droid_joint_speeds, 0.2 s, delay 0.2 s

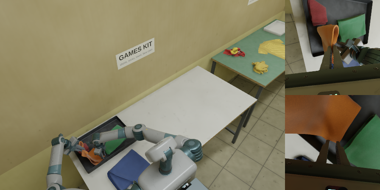R joints 72 -11 -89 46 74 -81 20, 670 140 34, 0 0 -100, 62 -79 0, 23. L joints 77 45 -72 78 100 -80 36, 713 263 217, 5 -45 -89, 9 -89 46, 6. Torso joints 774. Base. Camera -317 362 1625, 59 -40 -70, -61 -79 -6

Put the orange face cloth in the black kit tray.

[-0.04, 0.00, -0.02, -0.01, -0.02, 0.03, -0.09, 0.79, 0.00, 0.00, 0.00, 0.00, 0.00, 0.00, 0.00, 0.96, 0.000, 0.000, 0.000, 0.00]
